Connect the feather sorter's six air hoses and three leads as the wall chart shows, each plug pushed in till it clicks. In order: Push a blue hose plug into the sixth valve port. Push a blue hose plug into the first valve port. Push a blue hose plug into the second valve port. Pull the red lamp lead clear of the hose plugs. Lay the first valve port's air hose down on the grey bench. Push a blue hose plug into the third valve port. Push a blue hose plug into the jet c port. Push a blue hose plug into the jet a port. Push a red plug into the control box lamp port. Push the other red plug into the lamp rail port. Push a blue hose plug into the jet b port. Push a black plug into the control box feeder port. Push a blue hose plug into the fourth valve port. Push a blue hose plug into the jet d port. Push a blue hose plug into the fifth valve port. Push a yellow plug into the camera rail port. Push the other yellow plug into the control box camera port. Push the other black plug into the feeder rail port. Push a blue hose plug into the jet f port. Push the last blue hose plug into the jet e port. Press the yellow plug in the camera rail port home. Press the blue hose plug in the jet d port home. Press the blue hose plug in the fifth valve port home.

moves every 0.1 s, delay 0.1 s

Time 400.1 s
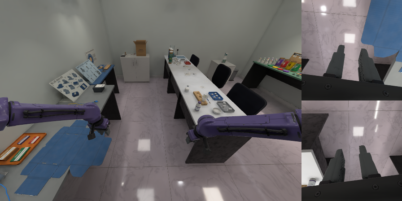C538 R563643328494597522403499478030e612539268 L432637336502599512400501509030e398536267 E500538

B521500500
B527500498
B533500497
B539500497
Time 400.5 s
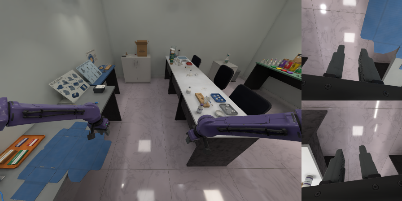C538 R563643328494597522403499477030e612539266 L432637336502599512400501509030e399536265 E500538

B545500497
B550500497
B555499497
B559499497
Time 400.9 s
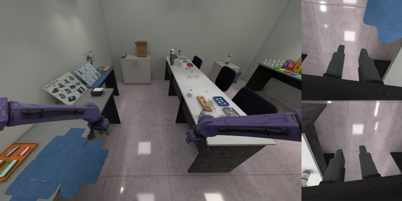C538 R563643328494597523403499477030e612539265 L432637336502599512400501509030e399536265 E500538

R500501501 L500501501 B563499499
B567500500
B570500500
B573499500
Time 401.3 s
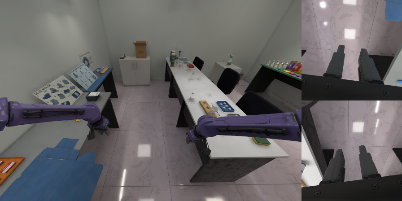C538 R563643328494597523403499477030e612539264 L432637336502599512400501509030e398536264 E500538

B575499499
B576500501
B576500502
B577500501
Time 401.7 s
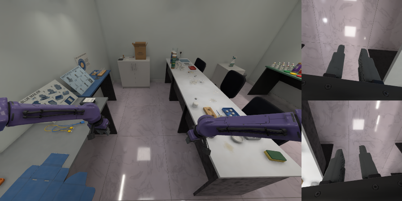C538 R563643328494597522403499477030e612539263 L432637336502599512400501509030e398536263 E500538

B577500500
B576500501
B575500500
B573500500
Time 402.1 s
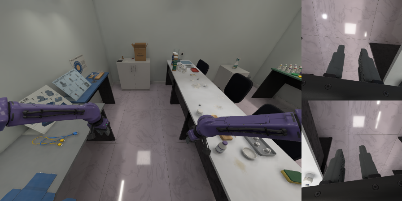C538 R563643328494597522403499477030e612539264 L432637336502599512400501509030e399536263 E500538

B570500500
B567500500
B563500500
B559500500
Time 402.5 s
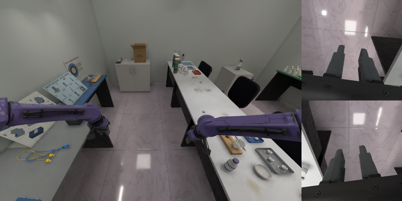C538 R563643328494597522403499477030e612539264 L432637336502599512400501509030e398536263 E500538

B555500500
B550500500
B545500500
B539500500
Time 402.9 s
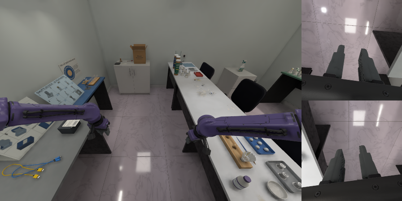C538 R563643328494597522403499477030e612539265 L432637336502599512400501509030e398536264 E500538

B533500500
B527500500
B521500500
B514500500
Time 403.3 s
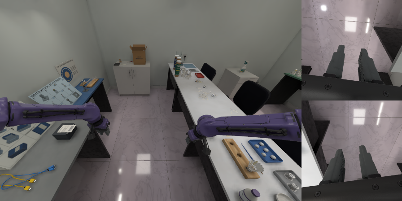C538 R563643328494597522403499477030e612539266 L432637336502599512400501509030e398536265 E500538

B508500501
B504500502
B503500507
B506500514
